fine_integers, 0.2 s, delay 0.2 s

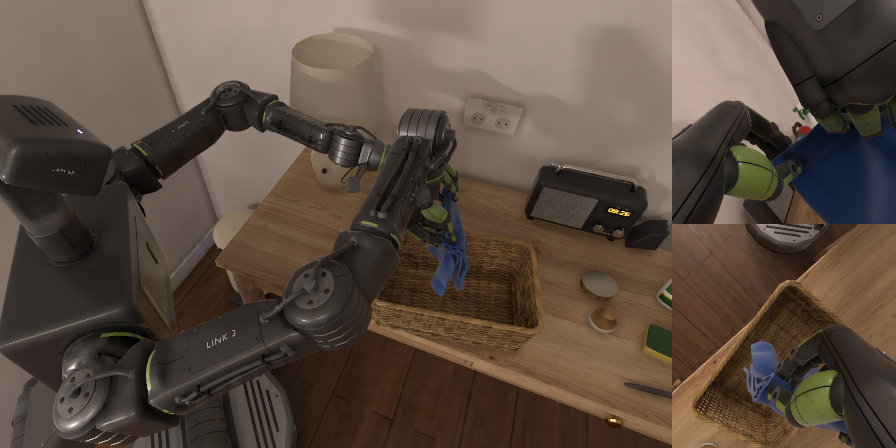R 612 -129 305, 61 -41 -68, -56 38 -73, 0, tips 19 41 123, 22 58 126, 6 54 125, -13 51 122, -28 51 110. L 672 -26 299, 54 -38 -75, -63 42 -66, 0, tips 22 -43 122, 23 -62 128, 6 -55 127, -13 -47 122, -28 -49 109. Camera 263 -506 863, 23 64 -73, 93 -36 -3
61156,-12926,30489,-12066,22746,-9875,34,1931,4076,12301,2151,5822,12612,571,5398,12485,-1294,5077,12213,-2787,5115,10962,67209,-2620,29879,-12552,23591,-8976,2,2178,-4343,12248,2278,-6165,12779,573,-5525,12705,-1263,-4671,12191,-2799,-4899,10944

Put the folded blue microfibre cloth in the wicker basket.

67360,-17173,27571,-11746,22120,-10710,0,2085,7693,10185,1990,3307,11433,520,4392,11913,-1266,4934,12155,-2791,5106,10961,73619,-6494,27156,-12403,23075,-9552,56,2098,-7660,10256,1873,-3061,11394,473,-4050,11902,-1263,-4753,12191,-2792,-4897,10944
